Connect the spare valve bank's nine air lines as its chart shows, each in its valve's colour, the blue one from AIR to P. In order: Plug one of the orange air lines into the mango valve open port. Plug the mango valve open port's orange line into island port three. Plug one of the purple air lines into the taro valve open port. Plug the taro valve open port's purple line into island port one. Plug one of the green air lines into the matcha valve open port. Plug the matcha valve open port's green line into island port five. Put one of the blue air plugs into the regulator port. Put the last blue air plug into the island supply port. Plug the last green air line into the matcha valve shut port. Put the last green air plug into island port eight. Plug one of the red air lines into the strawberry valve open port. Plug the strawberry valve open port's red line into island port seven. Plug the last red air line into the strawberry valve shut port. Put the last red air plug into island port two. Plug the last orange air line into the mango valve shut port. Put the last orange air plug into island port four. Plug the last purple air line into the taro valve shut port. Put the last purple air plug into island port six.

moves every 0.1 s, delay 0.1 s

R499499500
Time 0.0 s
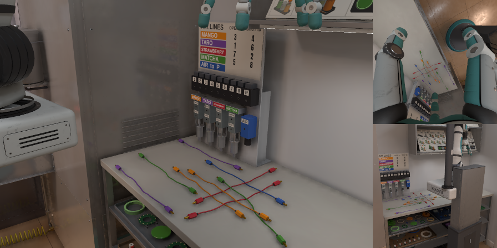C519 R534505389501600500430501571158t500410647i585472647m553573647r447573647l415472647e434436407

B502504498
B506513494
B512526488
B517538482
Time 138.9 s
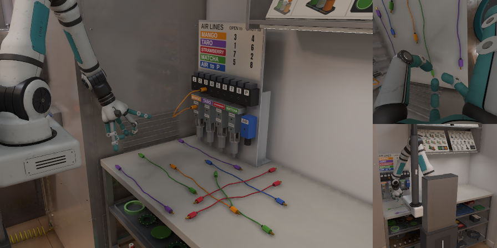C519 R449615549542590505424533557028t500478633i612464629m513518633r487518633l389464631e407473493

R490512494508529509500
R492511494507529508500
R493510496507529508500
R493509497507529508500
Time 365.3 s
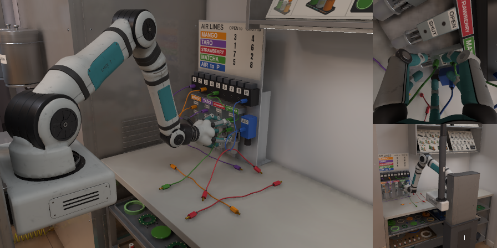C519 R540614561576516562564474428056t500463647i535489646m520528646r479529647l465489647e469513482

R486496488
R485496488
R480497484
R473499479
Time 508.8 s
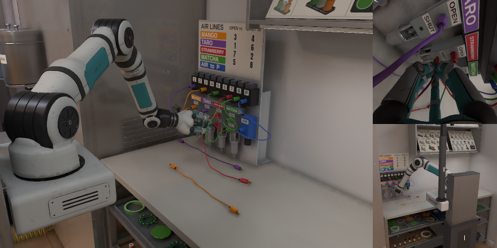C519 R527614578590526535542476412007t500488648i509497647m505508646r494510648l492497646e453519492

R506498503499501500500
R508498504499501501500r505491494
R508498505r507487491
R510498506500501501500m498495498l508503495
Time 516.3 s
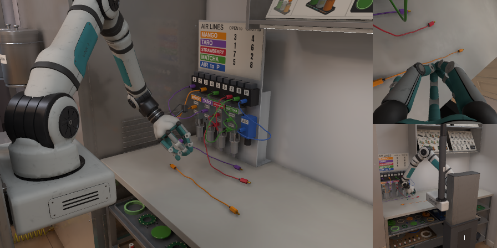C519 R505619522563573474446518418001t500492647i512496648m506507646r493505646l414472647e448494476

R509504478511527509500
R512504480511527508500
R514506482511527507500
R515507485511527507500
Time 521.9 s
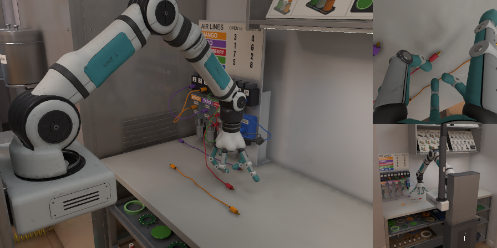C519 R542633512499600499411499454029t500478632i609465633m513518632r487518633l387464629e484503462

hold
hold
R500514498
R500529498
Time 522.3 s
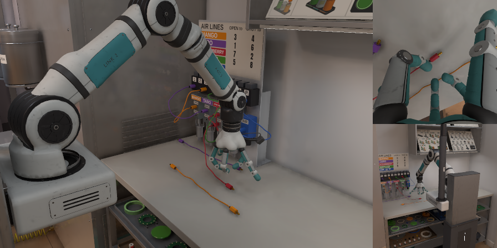C519 R542633512499600499412499452029t500478632i609465633m513518632r487518633l387464629e484503462

R500535499
R500532499
R500523498
R500512498
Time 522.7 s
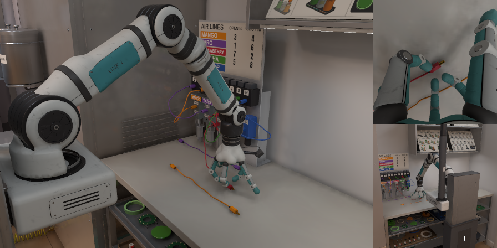C519 R542647512499600499412499452029t500478632i609465633m513518632r487518633l387464629e488511465

R499504499
hold
hold
hold
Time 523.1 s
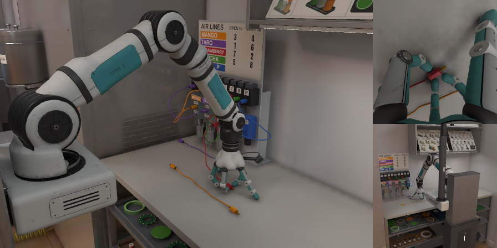C519 R542650512499600499412499452029t500478632i609465633m513518632r487518633l387464629e489513466

Rt500503500m498497500r502497500
Rt500505500m497496500r503496500
R500499498t500505500r503496500
Rt500505500m497496500r503495499
Rt500505500m497496500r503495499
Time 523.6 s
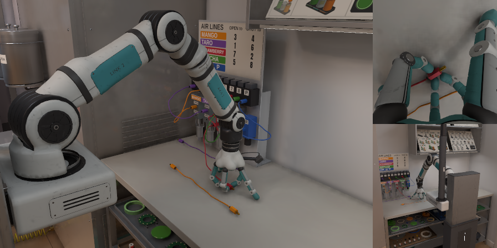C519 R542650512499600499412499452019t500483632i609465633m511515632r490514633l387464629e489513466

Rt500501500m497496500r500499500
Rt500503498m498497498r502497498
Rt500511491i502499499m494492492r507491492l503501502
Rt500518484i499500501m491487486r511486485l506502505
Rt500519483i495501504m491486486r510485485l506502505
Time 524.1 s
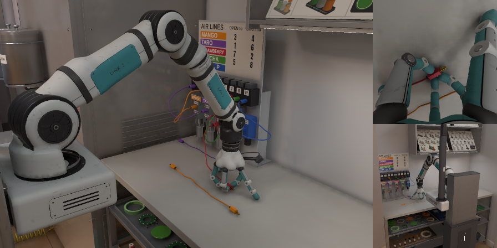C519 R542650512499600499412499452012t500486632i609465633m507512631r493511632l389464631e489513466

R500498499t500517486i494502505m492485487l506502505
R500494499t500517486i494502505r508484486l506502505
R500491499500504500500i495502504l506502505
R500491498500509500500i496501503l506502504
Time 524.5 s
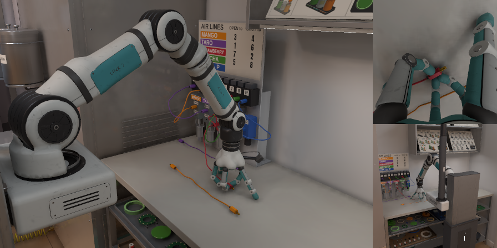C519 R542649512499600499412499452011t500487631i604466637m507512631r494512632l395466636e489513466

R501493497500513500500m492484486l506502504
R501493497500515500500l506502504
R501492498500515500500m493484486r508483485l506502503
R501492498500514500500
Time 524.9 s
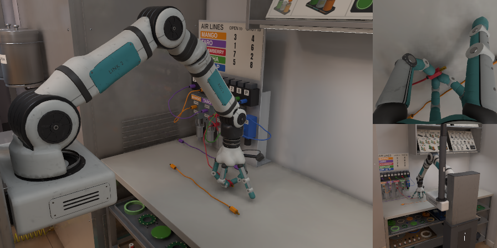C519 R542646512499600499405499469011t500487631i600467640m507512632r494512632l402468641e488511465

R501493498500514500500
R501494497500514500500r507483485l504501502
R501495498500511500500
hold
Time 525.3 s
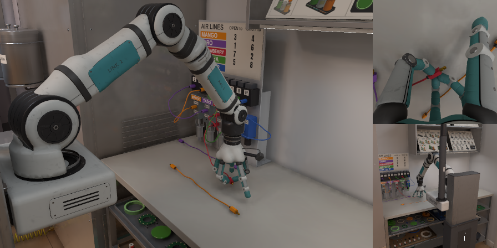C519 R543643511499600499400499492011t500487631i600467640m507512632r494512632l408470644e488509464

R500498499
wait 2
Ri498501501l504501501
Rl519506507
Ri482506510l519506506
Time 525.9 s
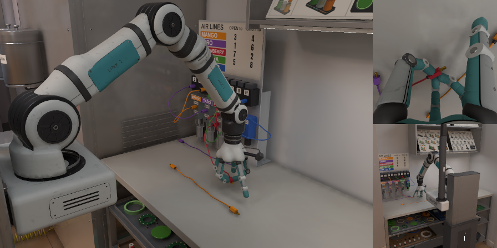C519 R543643511499600499400499494011t500487631i599468640m507512632r494512632l411471645e488509464

Ri482506509l519506505
Ri481506508l519506503
Ri490503504l520506502
Ri490503503l519506501
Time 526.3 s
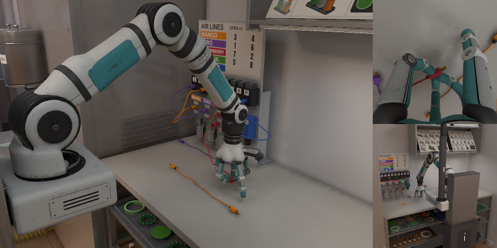C519 R543643511499600499400499494011t500487631i581474650m507512632r494512632l435479652e488509464

Ri491503502l519506499
Ri494502501l519507498
Ri495502500m493483485r507482484l518506497
hold
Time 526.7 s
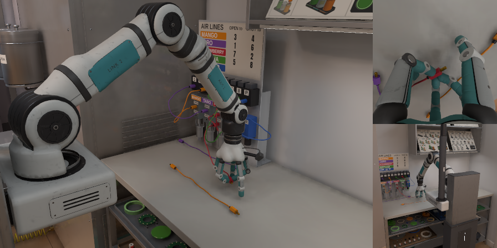C519 R543643511499600499400499494010t500490629i570477653m507513633r494512633l459486652e488509464

hold
Ri507498496r500497497l506502496
Ri493502500r495506499l510503499
Ri490503500r490510506
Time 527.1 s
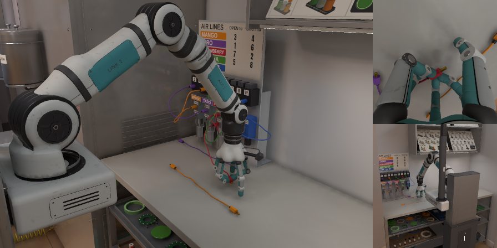C519 R543643511499600499400499494009t500491628i568478652m507512633r494512633l471491649e488509464

Ri487504501r488511508l508503500
Rt500511490i491503500l511504498
Ri493502499r497504505l510503497
Ri494502498m493482484r502500502
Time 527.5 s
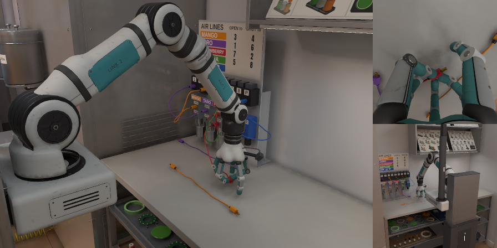C519 R543643511499600499400499494019t500492628i557481652m506513633r482524640l482494649e488509464

hold
hold
Ri494502498r504493501l506502498
Ri494502498r504493501l508503497
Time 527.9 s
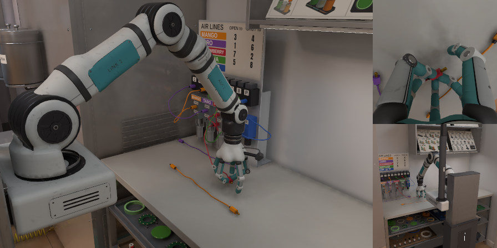C519 R543643511499600499400499494019t500492628i551483650m507513633r484524642l485495648e488509464

Ri494502498r504493501l511503495
Ri496501498r505493501l513504494
Rr505493500l514504492
Rr504495501l514504491
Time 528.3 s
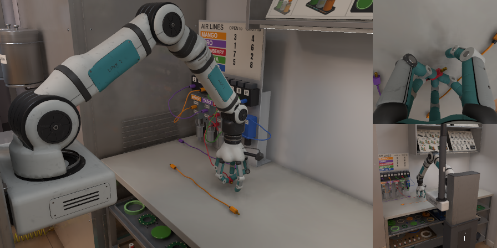C519 R543643511499600499400499494013t500492628i544486647m507513633r488516644l487496648e488509464

hold
hold
hold
Rt500495503m505506499r498501502l502500499
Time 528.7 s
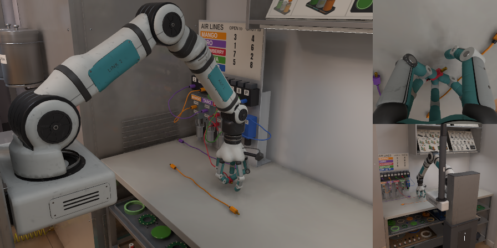C519 R543643511499600499400499494010t500492627i543486647m507513633r491513645l487496647e488509464

Rt500485513m510510507r497501503l503500498
Rt500483514m512511508r497500503l504499498
Rt500487511r500499500
Rt500498504m502504504l499500500
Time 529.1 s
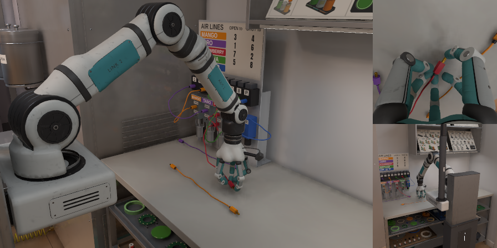C519 R543643511499600499400499494027t500480638i543486647m515521638r489514648l490496646e488509464

Rt500504500m498500502r502499498l498501501
Rt500505498
Rm498498500
Rt500499502m498497502
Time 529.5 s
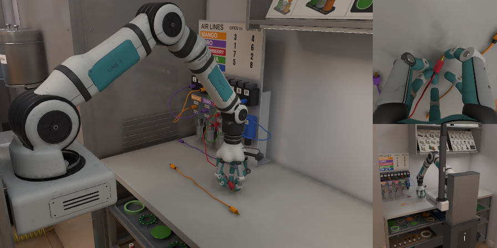C519 R543643511499600499400499494028t500479641i543486647m517524642r490513647l489496646e488509464

Rt500496504m498496502
Rt500495504m498496502
Rt500496503m499498502
Rt500497502m500499503
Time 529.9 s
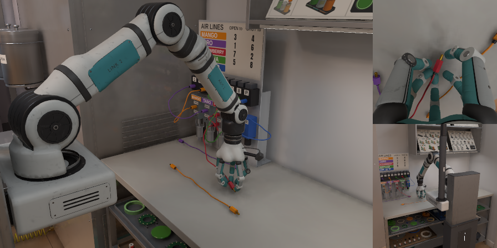C519 R543643511499600499400499494028t500476644i543486647m515521644r490513647l488496647e488509464

hold
hold
hold
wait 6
R500499499497500499500
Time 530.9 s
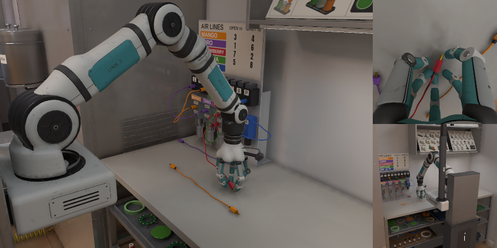C519 R543643511499600499400499494029t500474646i543486647m515520647r490513647l488496647e488509464

R500499499494500497500
R499499500490500496500
R499498500486500495500
R499498500484500494500
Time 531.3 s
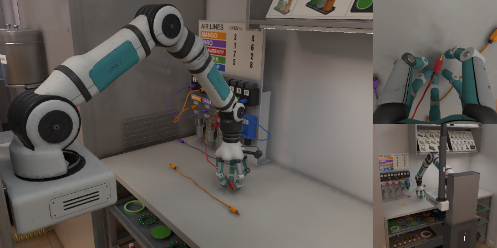C519 R543643511502599490400502494029t500474646i543486647m515520647r490513647l488496647e487510467

R499499500484500493500
R499500501484500493500
R499499501485500494500
R499499500485500494500
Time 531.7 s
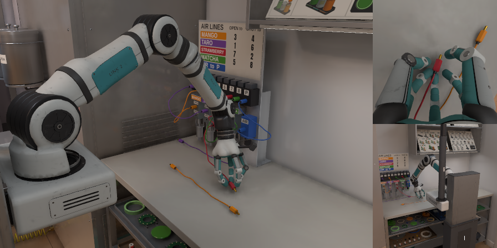C519 R543642511512594467401510493029t500474646i543486647m515520647r490513647l488496647e484517474

R500499500485500494500
R499500500486500494500
R499500500488500495500
R499500500490500496500
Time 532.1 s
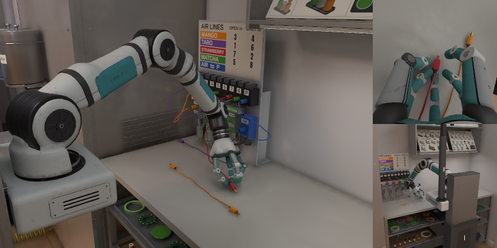C519 R543642511519583447402517490029t500474646i543486647m515520647r490513647l488496647e482527481

R500499499493500497500
R499499499
hold
hold
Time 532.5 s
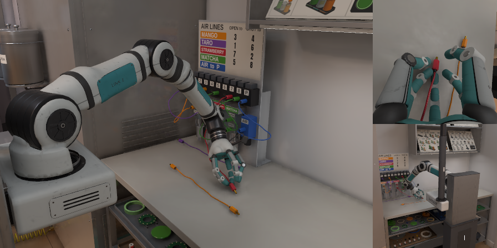C519 R543642511523576439403520488029t500474646i543486647m515520647r490513647l488496647e481532484

hold
Rt500510500i490503500m495493500
R500499499499500500500t500512500i492503502
Rt500510500i492503502m495493500
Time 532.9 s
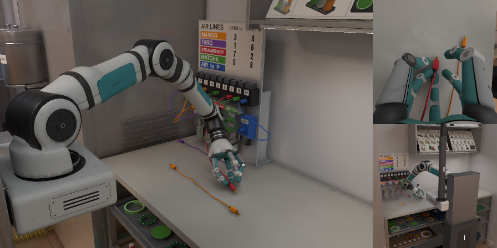C519 R543642511523576439403520488027t500476647i541486647m514519647r490513647l488496647e481532484

Ri492503502m495493500
Ri492503501m495493499
Ri492503501m496494499
Ri492503501m497496499
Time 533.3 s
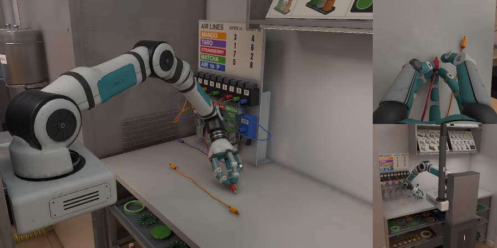C519 R543642512523575438403520488013t500486647i531490649m508510647r490513647l488496647e481533484

Ri492502500
Ri490503499m497497499l501500500
Ri488504497m496496498l502500499
Ri488504496m495496498
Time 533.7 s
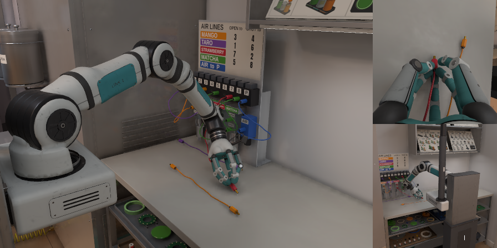C519 R543642512523575438403520488010t500486647i520494650m505507647r490513647l488496647e481533484

Ri487504495m496497497l503501498
Ri490503496l504502498
Rt500506500i494502498m498497496r505493499l509504497
Ri494502497m499496496r506492498l511505495
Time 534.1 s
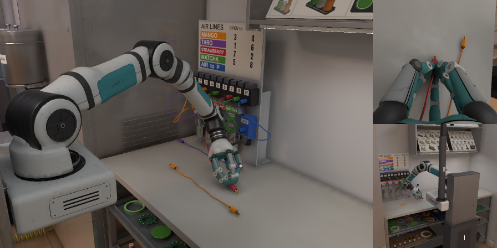C519 R543642512523575438403520488009t500486647i510496647m503507646r490513647l487495647e481533484

Rm499496497r506491497
Ri494502497r508490495
Rm500497499r508489494
Rr508489493
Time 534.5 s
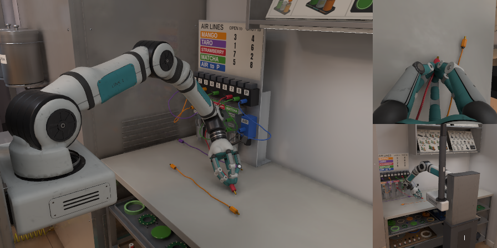C519 R543642512523575438403520488005t500489648i510497647m503507645r493510648l490496647e481533484

hold
hold
hold
Rr508489493
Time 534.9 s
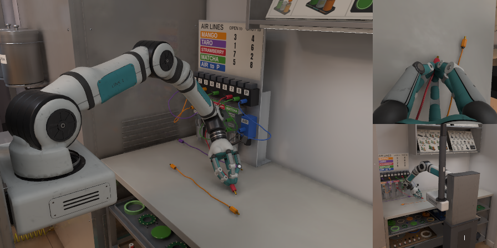C519 R543642512523575438403520488004t500488648i511496648m504506645r494509648l490496647e481533484

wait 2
R497489501500496499500l508505495
R494478505499492498500
R488469508498487497500
R482467508497484497500
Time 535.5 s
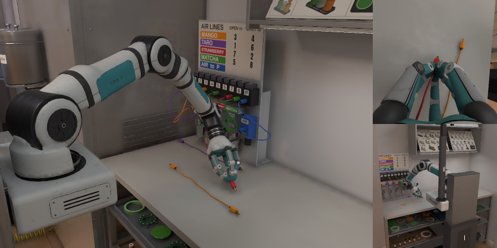C519 R542638513527574439404521482004t500488648i511496648m504506646r494509648l490496647e479528484

R478469506496483497500
R475473504496483497500
R473476503495483498500
R473478502495482498500
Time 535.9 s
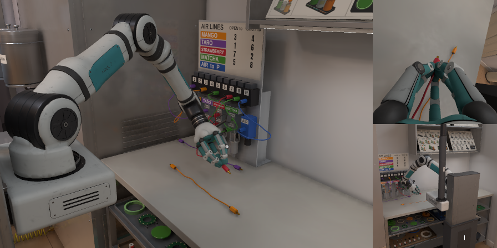C519 R532623517548569446414524454004t500488648i511496648m504506646r494508648l490496647e465510483

R473479502495482499500
R473479502496483499500
R473480501496483498500
R473480502496483498500
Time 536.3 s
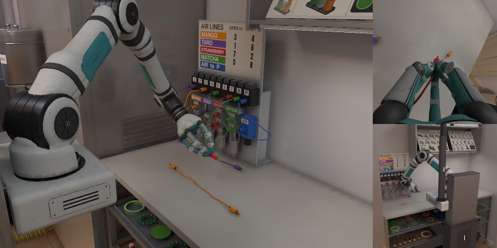C519 R522615518561565455428522434004t500488648i511496648m504506646r494508648l490496647e457502480

R474480505497482498500
R477480508498482499500
R479481512499482498500
R481483516500483498500
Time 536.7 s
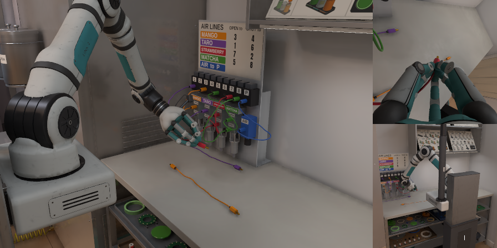C519 R511607521574561470450520416004t500488648i511496648m504506646r494508648l490496647e447492475

R484484522501483497500
R487484528501482497500
R488484532501482497500
R489484535502482497500
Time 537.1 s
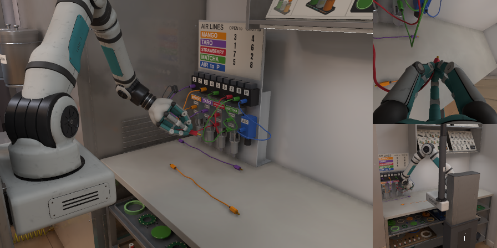C519 R504600532581558492475522406004t500488648i511496648m504506646r494508648l490496647e441487471

R489485536502482496500
R489484536502482496500
R489483538502482496500
R488483539502482496500
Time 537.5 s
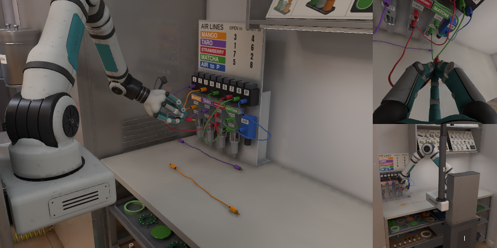C519 R499593549583553515502524403004t500488648i511496648m505506646r493508648l490496647e438486470

R488483540502482495500
R489482540502482495500
R489482542502482495500
R491482543502483494500
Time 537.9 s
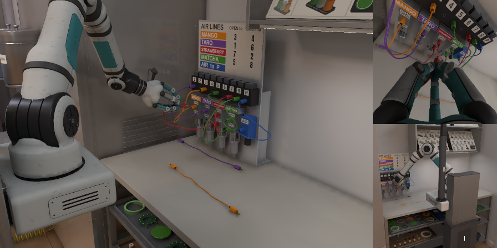C519 R494586568580547538529525408004t500488648i511496648m505506646r493508648l490496647e436486470

R500484544503486494500
R511488544504491495500
R522493536504497497500
R528497526505501498500
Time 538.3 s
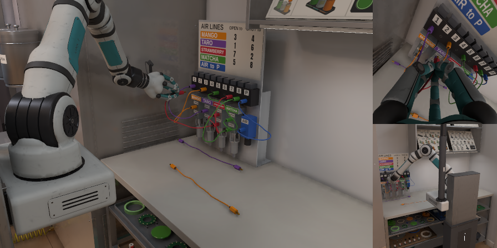C519 R493579588574539555549525416004t500488648i511496648m505506646r493508648l490496647e438491475

R525498517505502499500
R519498511503502500500
R511498505502501500500
hold
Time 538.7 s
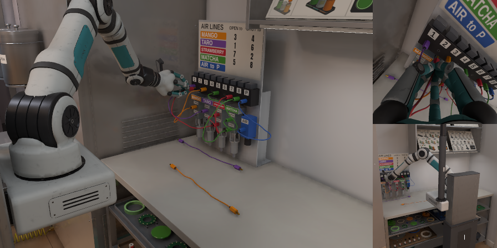C519 R504579598576535555548529417004t500488648i511496648m505506646r493508648l490496647e442498481

hold
hold
hold
R502499501
